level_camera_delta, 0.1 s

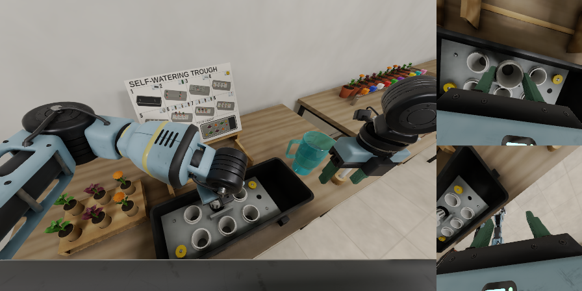R 303 339 217, 0 100 1, 100 0 0, 69. L -6 454 230, -12 96 24, 90 0 44, 56. Base. Head 0 46. Camera 1412, 0 72 70, 100 0 0

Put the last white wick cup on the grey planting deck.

L500503501500500500490 B500500500
